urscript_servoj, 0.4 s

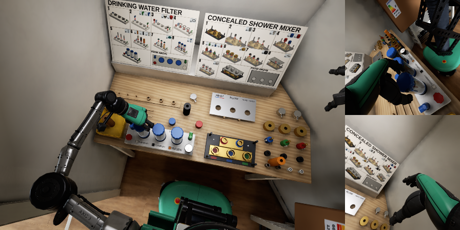R joints -30 138 48 94 94 -53 49, 585 -208 466, 21 0 -98, 98 0 21, 96, tips 15 -12 123, 21 106 124, 4 106 125, -13 107 122, -28 104 102. L joints 102 82 -110 88 128 -80 -93, 395 401 175, -1 2 -100, 4 100 2, 68, tips 15 -5 124, 24 -88 126, 6 -88 125, -10 -39 63, -21 -39 56. Torso joints 330. Base. Camera 204 191 1023, 30 9 -95, 25 -97 -1
servoj([-0.5268, 2.4091, 0.8296, 1.6472, 1.6460, -0.9237, 0.8468]) # right
rq_move(0) # right
set_thumb([0.015, -0.012, 0.123]) # right
set_index([0.021, 0.106, 0.124]) # right
set_middle([0.004, 0.106, 0.125]) # right
set_ring([-0.013, 0.107, 0.122]) # right
set_little([-0.028, 0.104, 0.102]) # right
servoj([1.7787, 1.4304, -1.9224, 1.5434, 2.2404, -1.3898, -1.6274]) # left
rq_move(76) # left
set_thumb([0.015, -0.005, 0.124]) # left
set_index([0.024, -0.088, 0.126]) # left
set_middle([0.006, -0.088, 0.125]) # left
set_ring([-0.010, -0.039, 0.063]) # left
set_little([-0.021, -0.039, 0.056]) # left
set_torso([0.330])
set_base([0.000, 0.000, 0.0000])

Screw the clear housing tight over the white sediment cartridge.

servoj([-0.5225, 2.4106, 0.8334, 1.6419, 1.6516, -0.9297, 0.8408]) # right
servoj([1.7618, 1.7529, -1.8600, 1.9368, 1.8757, -0.9005, -0.6586]) # left
rq_move(78) # left
set_index([0.024, -0.087, 0.126]) # left
set_middle([0.006, -0.089, 0.125]) # left
set_ring([-0.010, -0.040, 0.066]) # left
set_little([-0.021, -0.039, 0.059]) # left
set_torso([0.327])
set_base([0.000, 0.000, 0.0001])
